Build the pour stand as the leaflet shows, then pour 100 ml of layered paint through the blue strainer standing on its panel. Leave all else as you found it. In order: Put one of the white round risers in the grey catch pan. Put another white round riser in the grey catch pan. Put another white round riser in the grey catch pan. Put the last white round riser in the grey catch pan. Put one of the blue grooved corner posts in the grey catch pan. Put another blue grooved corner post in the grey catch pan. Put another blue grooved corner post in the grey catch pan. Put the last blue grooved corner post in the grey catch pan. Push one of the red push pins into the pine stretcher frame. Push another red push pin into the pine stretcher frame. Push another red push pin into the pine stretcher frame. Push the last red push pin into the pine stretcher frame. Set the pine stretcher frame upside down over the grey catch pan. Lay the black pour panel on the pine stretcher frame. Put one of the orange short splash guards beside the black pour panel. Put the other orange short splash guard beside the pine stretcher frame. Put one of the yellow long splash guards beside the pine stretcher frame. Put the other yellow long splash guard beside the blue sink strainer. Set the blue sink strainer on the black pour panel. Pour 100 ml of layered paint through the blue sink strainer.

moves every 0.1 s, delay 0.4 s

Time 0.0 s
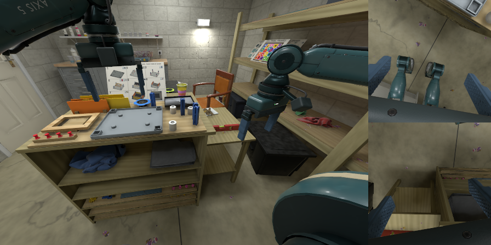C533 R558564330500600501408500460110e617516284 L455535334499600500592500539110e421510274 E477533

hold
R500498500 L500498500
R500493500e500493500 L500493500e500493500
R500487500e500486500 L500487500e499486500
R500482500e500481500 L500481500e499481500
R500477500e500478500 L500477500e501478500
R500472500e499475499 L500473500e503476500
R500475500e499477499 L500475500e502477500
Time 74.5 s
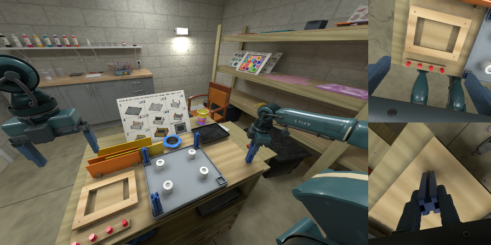C533 R583612356500600500482500402023e619546292 L423569307500600500592500539110e381523245 E477533

R458495473500484501500
R458495473499484501500
R458494473499484500500e489500518 Le500500500
R460494474500485500500e487499520
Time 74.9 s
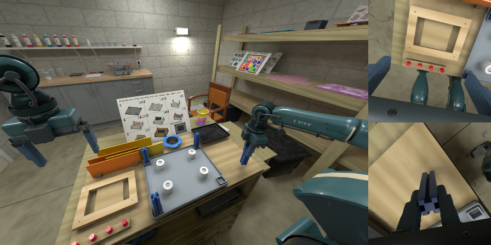C533 R570607348500600501499501400023e619546292 L423569307500600500592500539110e381523245 E477533

R462495476500486500500e485500521
R471497481499489500500
R481498488499492500500
R491499494500496501500
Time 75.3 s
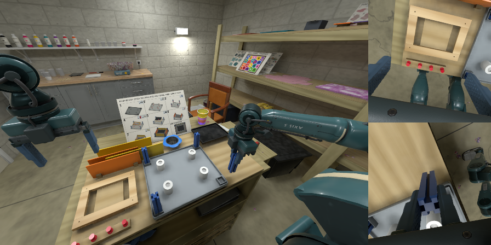C533 R552605336500600501523501403023e616546298 L423569307499600500592500539110e381523245 E477533

hold
hold
hold
R503503502
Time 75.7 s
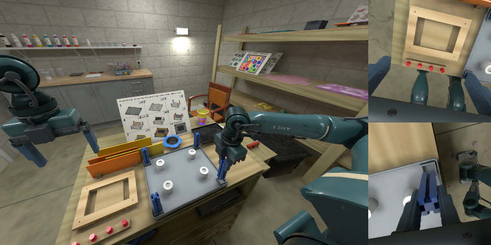C533 R539603328500600500540500408023e610547305 L423569307499600500592500539110e381523245 E477533

R506506503500501500500
R508510503
R507513503500501500500
R504514502
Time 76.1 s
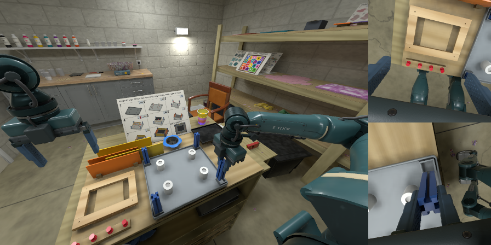C533 R538603327499600501540501409023e610547305 L423569307500600500592500539110e381523245 E477533

R501513501
R500510500
R500507500
hold
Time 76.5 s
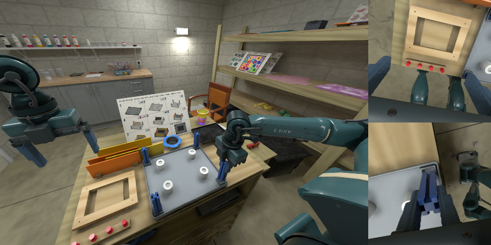C533 R541607329499600500539501408023e612548303 L423569307500600500592500539110e381523245 E477533

R500501500
hold
hold
R500500500500500500517
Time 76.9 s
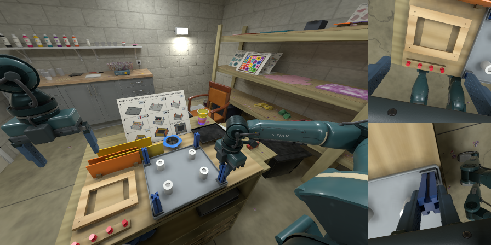C533 R541612329499600500539501408023e612549303 L423569307500600500592500539110e381523245 E477533

hold
hold
hold
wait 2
R500496500
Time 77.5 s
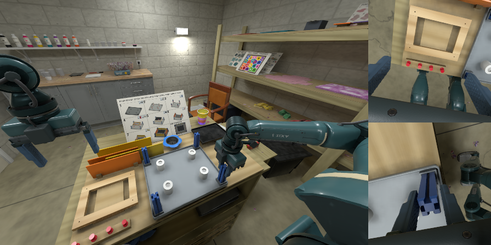C533 R541612329499600500539501408036e611549303 L423569307500600500592500539110e381523245 E477533

R500489500
R496482498500499500490
R490475495
R479475491500497500500
R467481486500494499500
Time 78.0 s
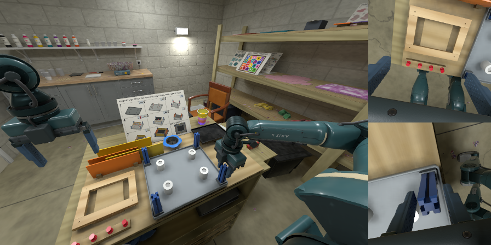C533 R541611329499600500539501408040e612548303 L423569307500600500592500539110e381523245 E477533

R458487482500493499500e467496533
R454491479500492500500e460495534
R453495479500492500500 L499500500500497500460
R453497479499492500500 L498499499500493500460
